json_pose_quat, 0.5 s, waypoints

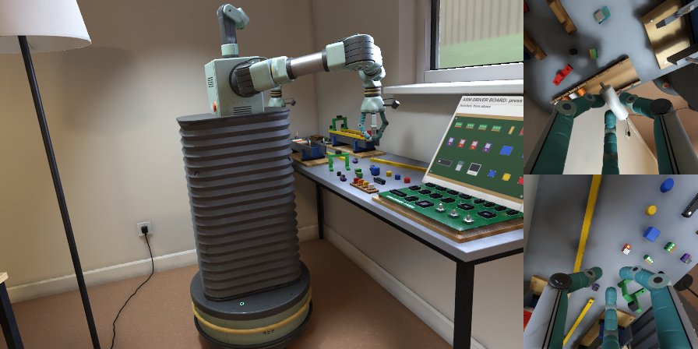R 500 -243 859, 0 0 -100, -100 1 0, 30, tips 0 -23 147, 20 12 147, -20 12 147. L 327 409 873, 2 14 -99, -2 -99 -14, 22, tips 0 23 147, 14 -9 145, -14 -9 145. Base. Camera -276 -1470 1093, 24 94 -24, 96 -27 -10
{"right": {"position": [0.500, -0.243, 0.859], "rotation": [0.001, -0.705, 0.709, -0.002], "gripper": 0.030, "thumb": [0.000, -0.023, 0.147], "index": [0.020, 0.012, 0.147], "middle": [-0.020, 0.012, 0.147]}, "left": {"position": [0.327, 0.409, 0.873], "rotation": [0.069, -0.998, 0.008, -0.007], "gripper": 0.022, "thumb": [0.000, 0.023, 0.147], "index": [0.014, -0.009, 0.145], "middle": [-0.014, -0.009, 0.145]}, "base": [0.000, 0.000, 0.000]}

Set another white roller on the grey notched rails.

{"right": {"position": [0.500, -0.244, 0.860], "rotation": [0.002, -0.705, 0.709, -0.002], "index": [0.019, 0.012, 0.146]}, "left": {"position": [0.343, 0.193, 0.889], "rotation": [0.017, -1.000, 0.004, -0.001], "gripper": 0.018, "thumb": [0.000, 0.016, 0.144], "index": [0.016, -0.005, 0.145], "middle": [-0.016, -0.005, 0.145]}}
